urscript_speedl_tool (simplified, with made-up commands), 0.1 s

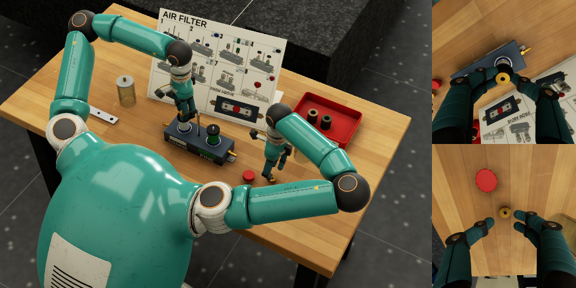R 169 1441 1099, 0 100 0, 50 0 87, 33, tips 0 -25 145, 12 25 147, -12 24 147. L -98 1372 1269, 0 100 0, -48 0 88, 20, tips 0 19 144, 12 -18 146, -12 -19 146. Base. Camera 2337, 0 77 64, 100 0 0

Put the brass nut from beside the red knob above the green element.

right: speedl(in_tool([0.000, 0.000, 0.000, 0.00, 0.00, 0.00]), a=5)
right: rq_move(190)
right: set_thumb([0.000, 0.000, 0.000])
right: set_index([0.000, 0.000, 0.000])
right: set_middle([0.000, 0.000, 0.000])
left: speedl(in_tool([0.000, 0.000, 0.000, 0.00, 0.00, 0.00]), a=5)
left: rq_move(255)
left: set_thumb([0.000, -0.141, -0.081])
left: set_index([0.000, 0.112, -0.056])
left: set_middle([0.000, 0.115, -0.056])
set_base([0.000, 0.000, 0.00])
